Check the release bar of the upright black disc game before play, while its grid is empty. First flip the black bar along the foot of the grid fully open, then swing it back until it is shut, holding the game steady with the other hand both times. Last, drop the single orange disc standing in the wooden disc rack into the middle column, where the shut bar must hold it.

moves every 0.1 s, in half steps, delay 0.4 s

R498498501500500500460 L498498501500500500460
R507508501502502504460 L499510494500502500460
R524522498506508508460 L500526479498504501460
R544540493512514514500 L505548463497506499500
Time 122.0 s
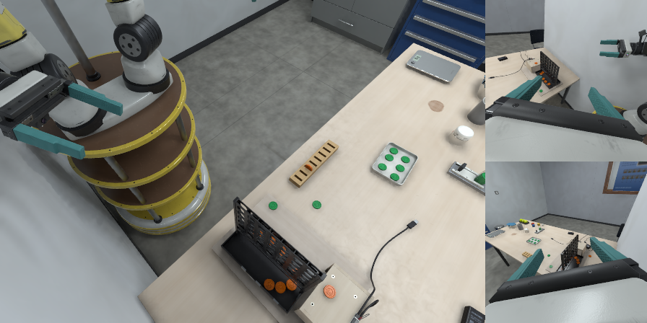C557 R439586323593530478483481403110e336526406 L491576419494548413400498506110e409526472

R561556490516518521460 L510566447497508499500
R570564490518520525462 L511576440496510500460
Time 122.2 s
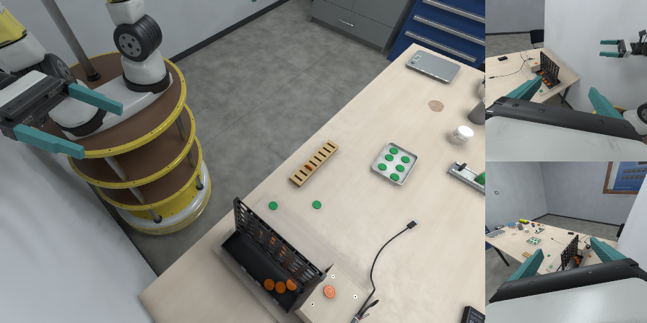C557 R439587322592531477483481403110e336526406 L491576419493548413400498506110e409526472

R572566491520522525500 L511578440496512500466
R555552493516520521500 L507562453497510499500
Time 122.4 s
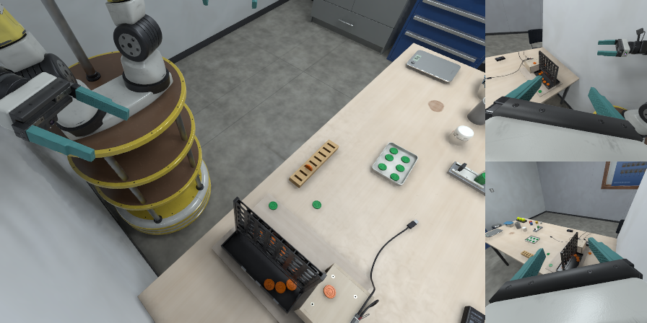C557 R443590322590535475480484403091e337526404 L491580416492547412400497508108e411525472

R532528496508512511500 L503536471
R515514499504506507500 L499518485499502498500
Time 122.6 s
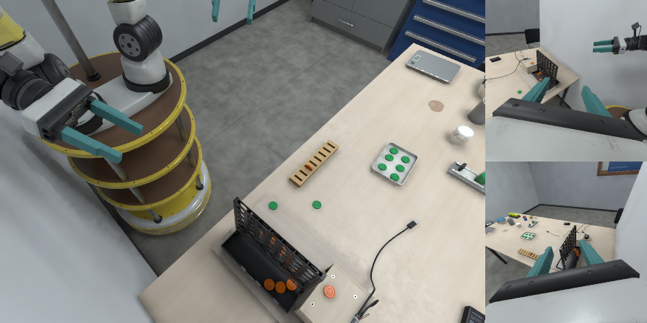C557 R450597321585544472474488404052e340525400 L493588409488546412401498512065e416525470

R511514499504506507500 L498514488
R514514497506506506500 L501518486500502500500
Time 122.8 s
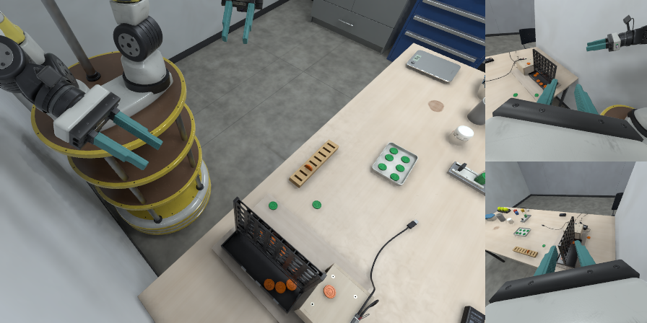C557 R458604320578554469468493406042e345525392 L494596403484545412401498517042e424526468

R514514497505504504500 L501518486498502501500
R513514500505504504500 L502516487498502501500
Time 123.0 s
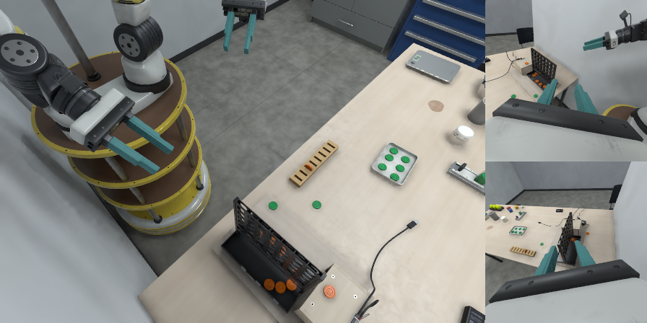C557 R461606319575558468465494407042e348525389 L494600400483545412402498518042e428526467

R513512500505506504500 L501516488500502500500
R515514499506506506500 L500516487500502500500
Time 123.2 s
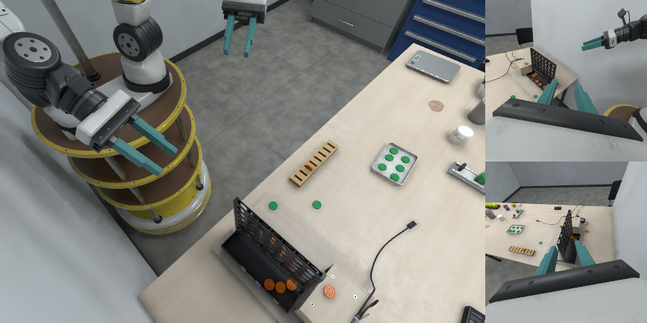C557 R463608319573560467463494407042e349525387 L494601399483544412402498518042e430527466

R512512498506506506500 L500516487499502498500
R512512498503506505500 L501516488499502498500
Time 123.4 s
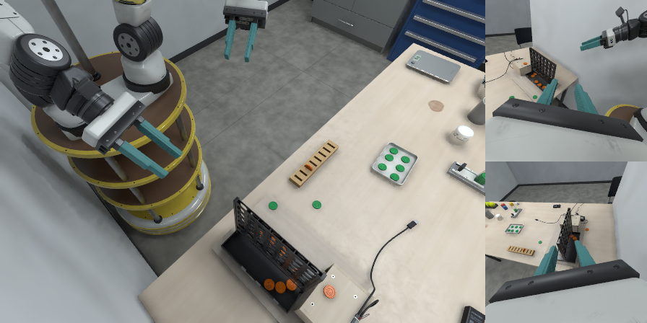C557 R465610319571562467462495408042e351525384 L495604397482544412402498519042e432527465

R511512499503504505500 L500514491498502501500
R511514499505504504500e529502496 L500512491498502501500
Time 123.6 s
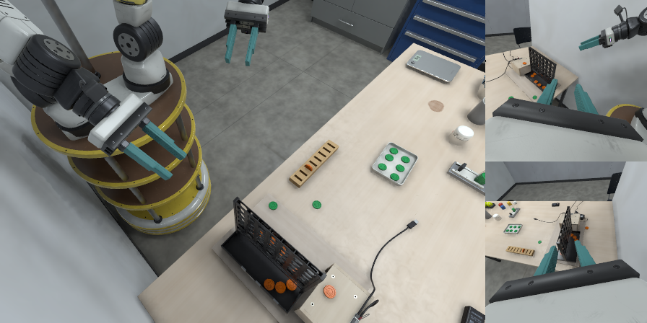C557 R467611318570564467460496408042e353526382 L495605396481544412402498520042e434528464

R510512497505504504500e534500504 L501514488500502500500
R513510500503504505500 L501514488500502500500
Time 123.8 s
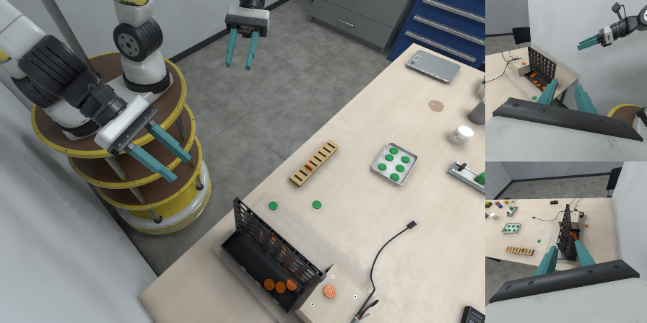C557 R468613318567566467458497409042e355526380 L496607394480544412402499521042e436528464

R513512500503506505500 L501514488500502500500
R511512499503506505500 L499514489499502498500
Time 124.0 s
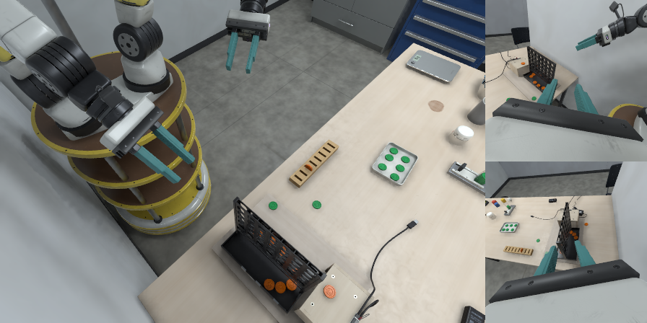C557 R470614318566568467457497410042e357526379 L496609393479543412402498522042e438528463

R511512499503504505500 L499514489499502498500
R513510500505504504500 L499514489498502501500
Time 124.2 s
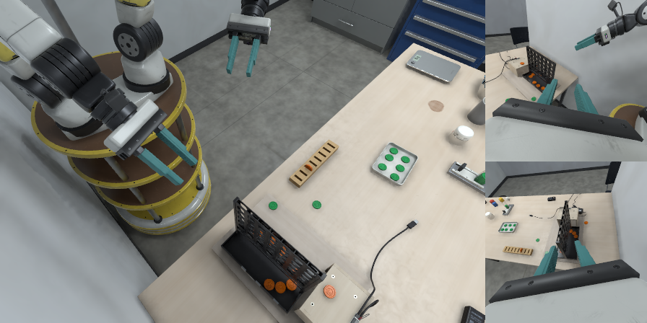C557 R471616318564569467456498410042e360526379 L496611391479543412403498523042e440529462

R525524496507508510500 L503528476498504501500
R547544495514516518500 L506554456497508499500
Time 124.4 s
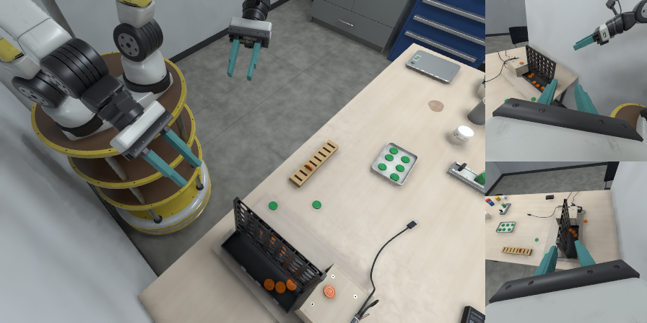C557 R473617317562571467454498411042e363526380 L497613390478543412403498524042e442530461

R567560494517520523500 L510574442497510499500
R571564494518522525500 L513578439496512500500
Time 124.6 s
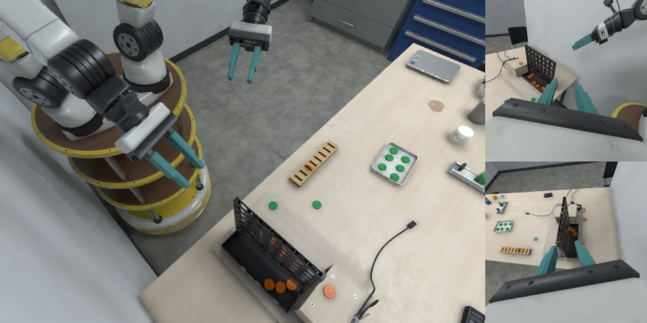C557 R474619317560573467453498412042e366527380 L497614389477542412403499524042e443530460

R562558494517520523500 L510576438496512500500
R554548496515518519500e636574534 L510578438496510500500
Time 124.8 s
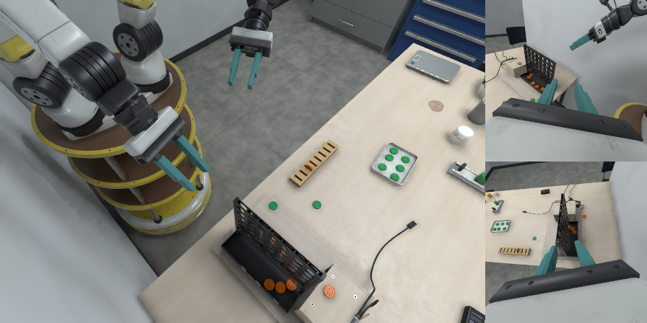C557 R478622317555577467449500414042e372527381 L497618386475542412404498526042e447531459

R541536496513514516500e608570528 L507578437497510499500
R528524501507508510500e572554516 L508578439497510499500
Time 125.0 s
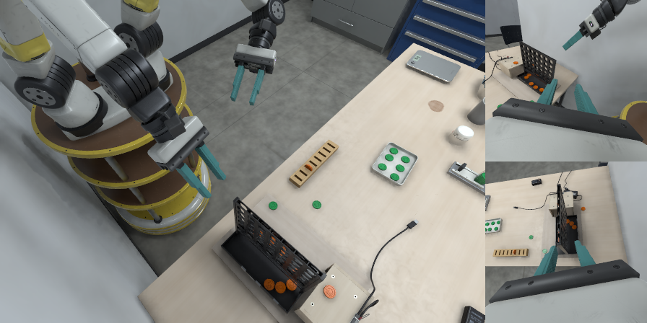C557 R486629316545584469442500418042e388531384 L499627379472540413405499531042e456535454

R511512499505504504500e540532506 L510576438495510498500
R502504499501502502500e518516499 L510576438495510498500
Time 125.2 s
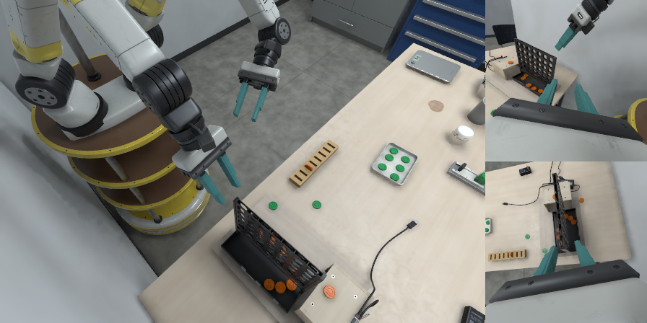C557 R493635315535589471436500423042e404538387 L500636372467539414406499535042e465541449

Re507506496 L510576438497510499500
L510578438497510499500
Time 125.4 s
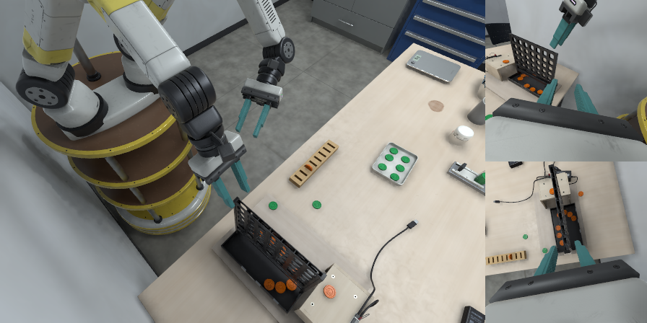C557 R498639315529592474433500426042e416545391 L502645365463538415408499539042e473548444

L511578440496508500500
L511578440496508500500
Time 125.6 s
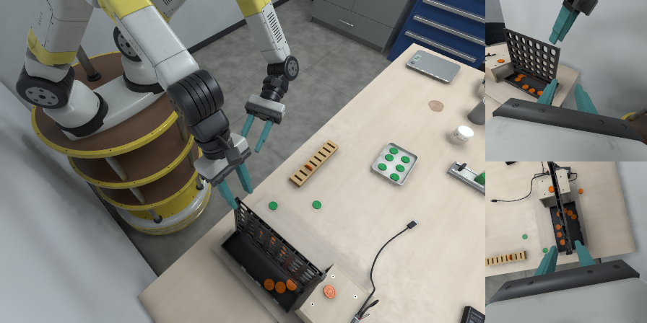C557 R499640315527593475432500427042e421549392 L503653358460536416410500543042e480555438

L511578440497510499500
L510576438497510499500
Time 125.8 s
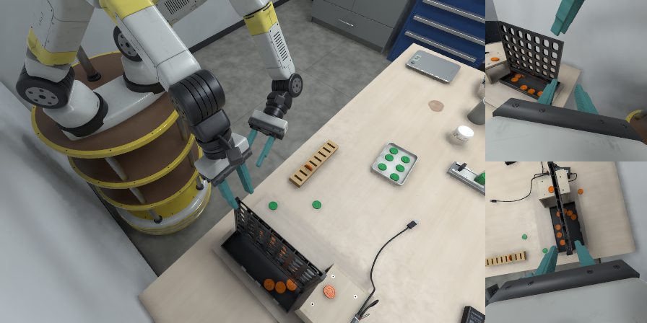C557 R499640315527593474432500427042e421549392 L504662351456535417412501547042e486564433

L510572442497508499500
L509562450497506499500
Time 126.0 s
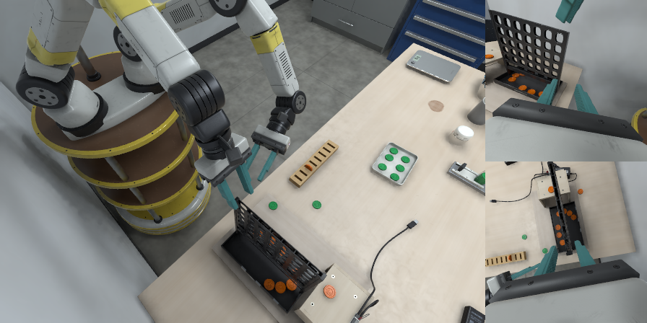C557 R499640315527593474432500427042e421549392 L506671345453533418414501550042e491574428

L507546462497506499500
L503530476
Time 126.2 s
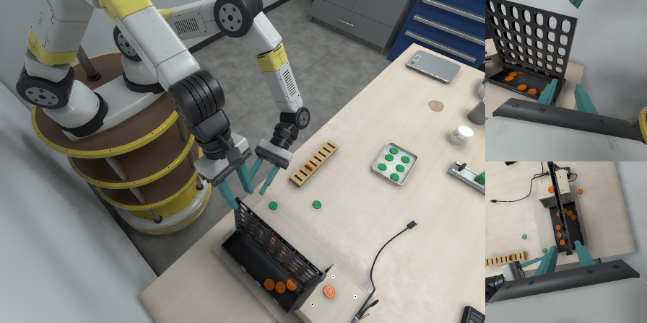C557 R499640315527593474432500427042e421549392 L507679338449532420416502554042e495585423

L501516488499500498500
L500504496
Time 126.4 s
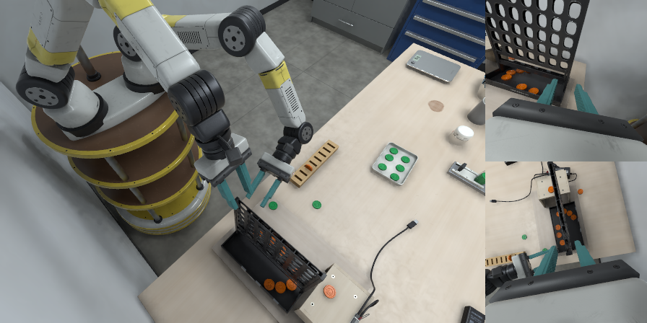C557 R499640315527593474432500427042e421549392 L508687332446531422418502557042e497596418

hold
hold
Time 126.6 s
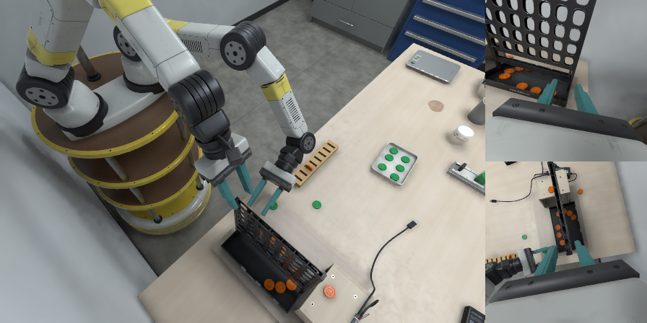C557 R499640315527593474432500427042e421549392 L509692328444531423420503559042e498604415

hold
hold
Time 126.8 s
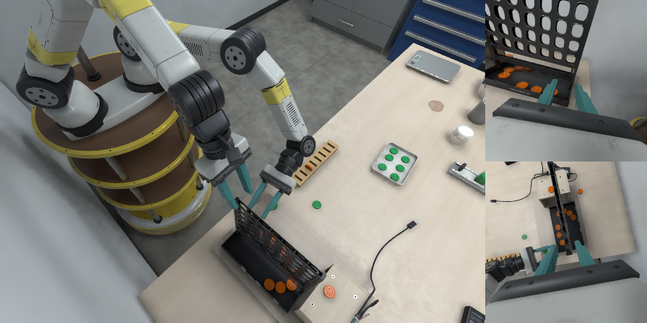C557 R499640315527593474432500427042e421549392 L509694327444531423420503559042e498607414

hold
R496498500 L496498500
L496496500
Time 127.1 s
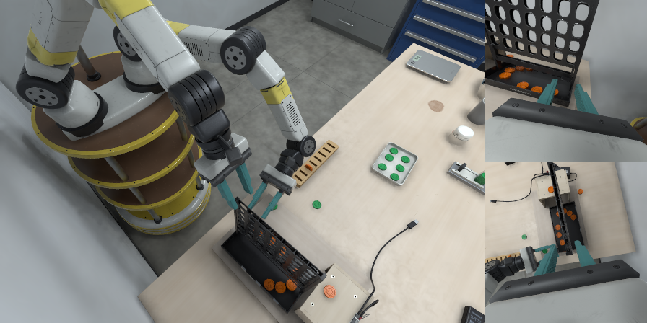C557 R499640315527593474432500427042e421549392 L509694327445531423419504559042e498607414

R496496500
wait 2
R502516495500500500493e519518497 L487506484
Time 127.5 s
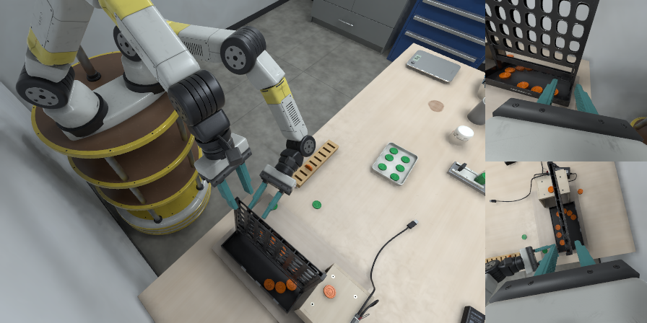C557 R499640315527593474432500427042e421549392 L509694327445531423419504559042e498607414

R506532490e533530498 L477512469
R507538487e538536500 L473516462500502500500
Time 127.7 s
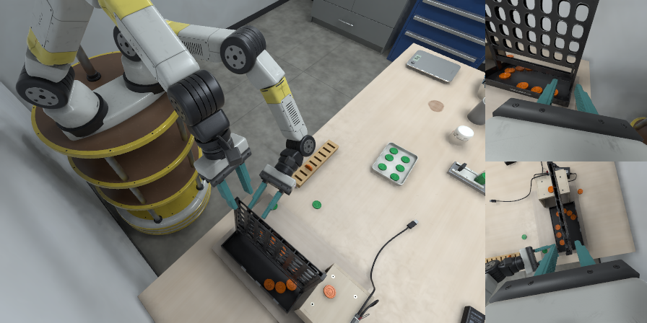C557 R498640315527593474432500427042e421549392 L509693327445531422419504559042e498606414

R507538487e537538501 L475514466
R507538487e536538499 L479510473
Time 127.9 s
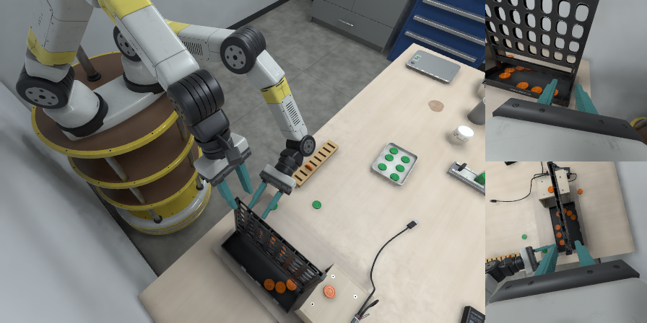C557 R498640315527593474432500427042e421549392 L509693327445531423419504559042e498607414

R508534489e533538498 L484506479
R503518494e521526498
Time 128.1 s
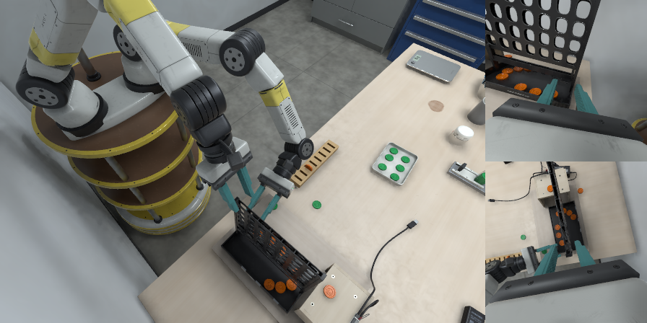C557 R499644314527593474432499427042e424551392 L507695323445531423419504559042e497608412

L495500498
R498498501
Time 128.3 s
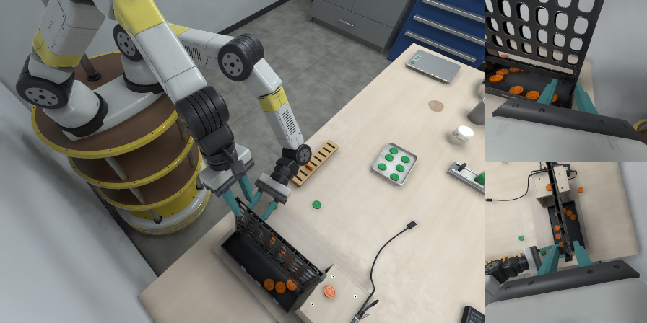C557 R501648312527593474432500427035e427555393 L505697320444531423420503560042e496610409

R498498501500502500493 L497498499
hold
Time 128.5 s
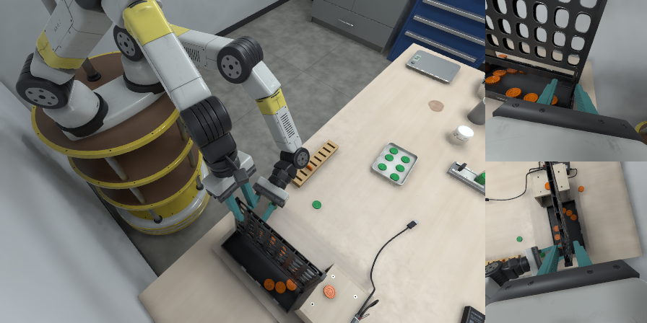C557 R502652311527593474432500427035e430559393 L503698317444531423420503560042e496611408

hold
hold
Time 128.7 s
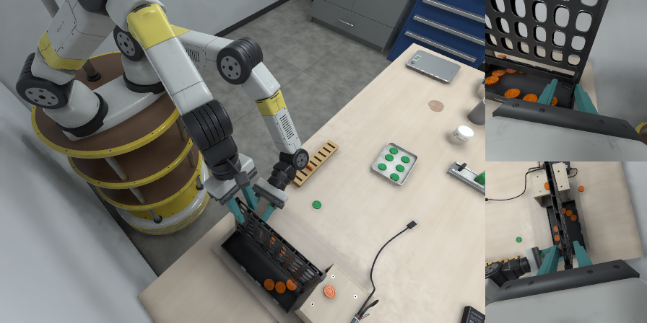C557 R502653311527593474432500427035e431559393 L503698317444531423420503560042e496611408

hold
R496500500499500498493
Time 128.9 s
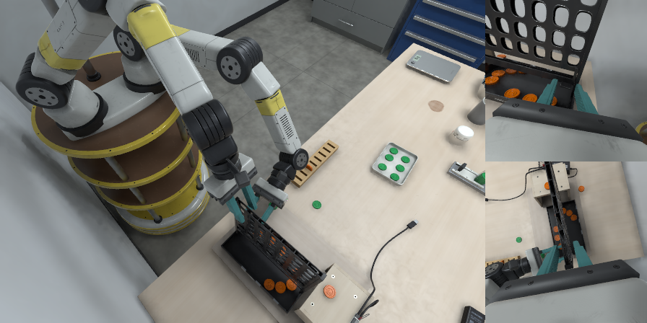C557 R502653311527593474431500427035e431560394 L503698317444531423420503560042e496611408

hold
R498498501502500499493
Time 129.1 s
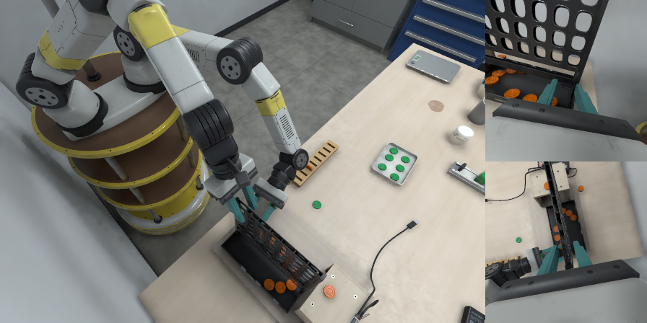C557 R502653311527593474431500427035e431560394 L503698317444531423420503560042e496611408

hold
R497498499500500500495
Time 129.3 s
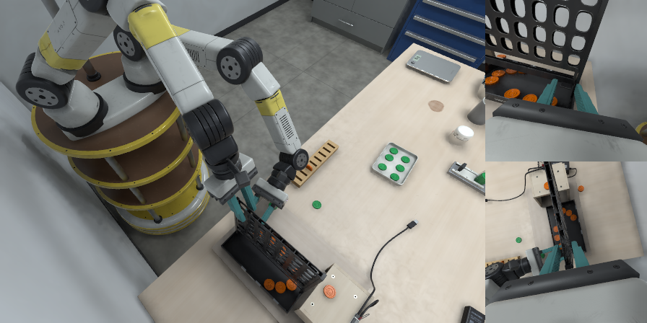C557 R502653311527593474431500427028e431560394 L503698317444531423420503560042e496611408

hold
R496498500500500500496
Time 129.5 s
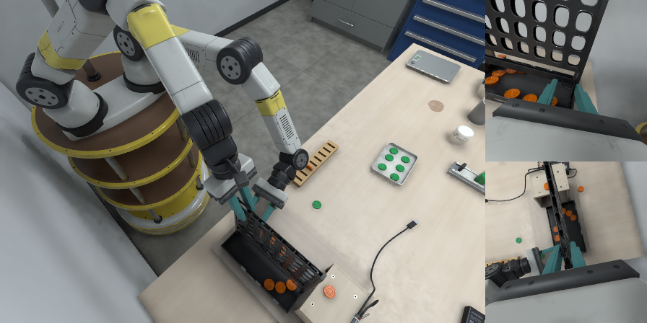C557 R502653311527593474431500427021e431559394 L503698317444531423420503560042e496611408

hold
hold
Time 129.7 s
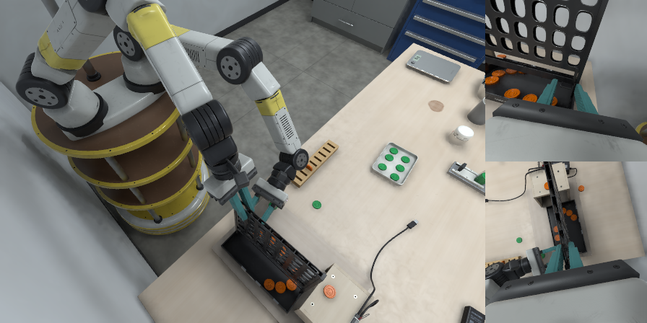C557 R502653311527593475431500427014e431559393 L503698317444531423420503560042e496611408

L498498501500500500493
hold
hold
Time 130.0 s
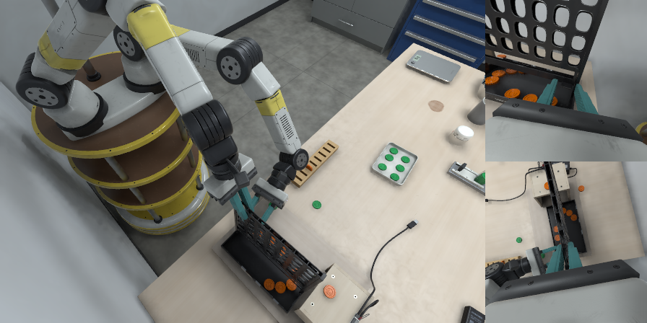C557 R502653311527593474431500427012e431559393 L503698317444531423420503560042e496611408

hold
L496498500499500498493
L496498500499500498493
L498498501500500500493
L498498501500500500493
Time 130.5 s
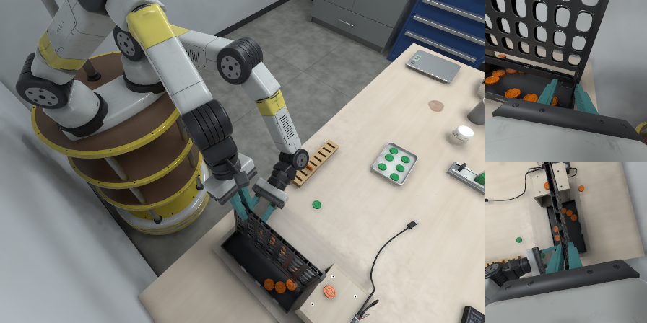C557 R502653311527593475431500427012e431559393 L503698317444531423420503560039e496611408

hold
hold
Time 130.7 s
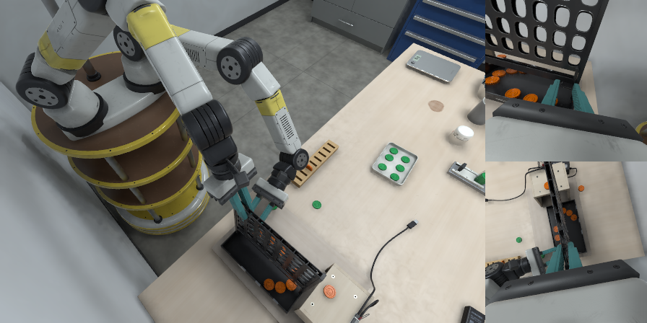C557 R502653311527593474431500427012e431559393 L503698317444531423420504560032e496611408

L497498499500500500493
L497498499500500500504
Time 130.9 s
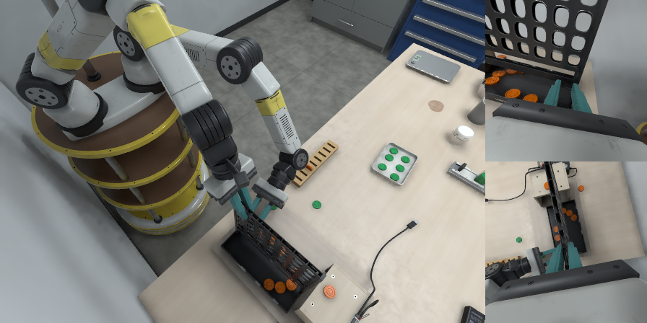C557 R502653311527593474431500427012e431559393 L503698317444531423420504560027e496611408

hold
hold
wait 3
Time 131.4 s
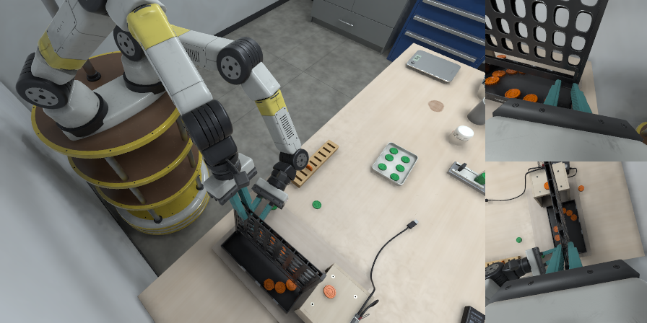C557 R502653311527593474431500427012e431559393 L503698317444530423420504560026e496611408

hold
L500496504506500494500
R497500499 L505494509514500488500
R497500499 L508492511519500481500
L509490513523500479500
L510486515524500478500
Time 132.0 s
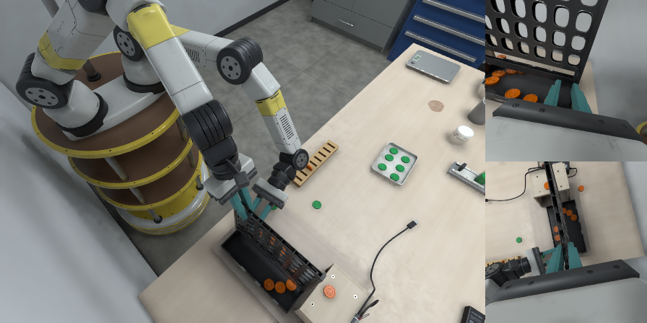C557 R502653311527593474431500427012e431559393 L503698317444530423420504560026e496611408

L509484513525498475500
L507484512525498475500
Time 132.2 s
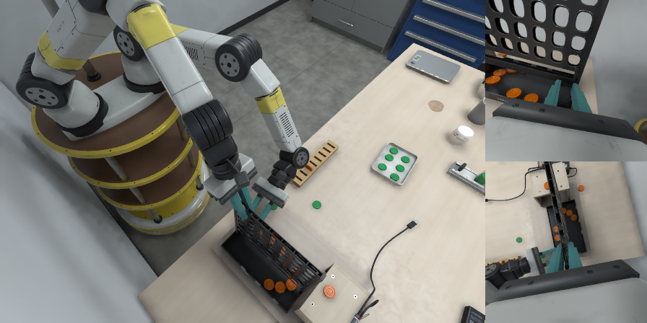C557 R502653311527593475431500427012e431559393 L503697317445537425420504560026e495607407

L506482511524500478500
L505482509521500480500
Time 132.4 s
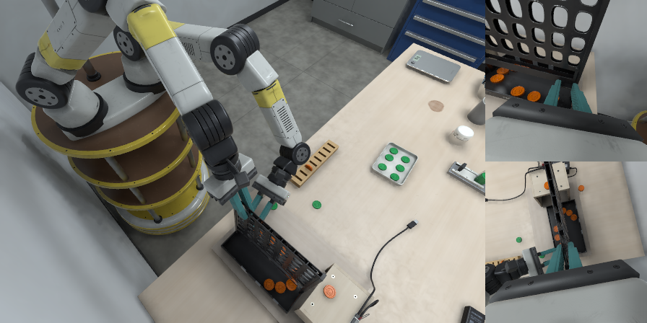C557 R502653311527593475431500427012e431560393 L505696319449548429421506561026e492599405

L504484507518500483500
L502488504514500488500e470480478
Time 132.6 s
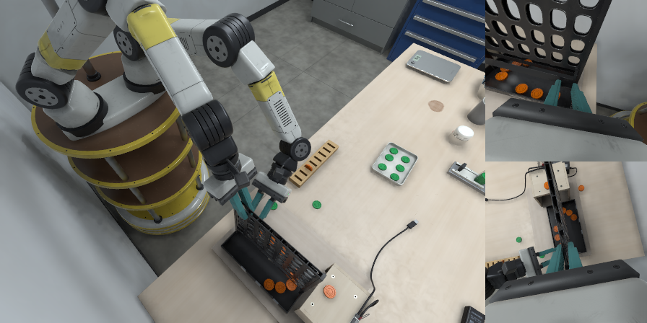C557 R502653311527593475432500427012e431560393 L506695320454559434421507561026e488591403

L499490503509500491500e477490483
L499494503e488496490
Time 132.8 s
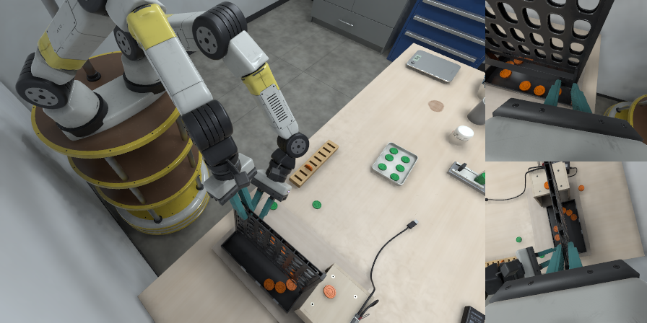C557 R502653311527593475432500427012e431560393 L507693321460569440422508562026e483585401

hold
hold
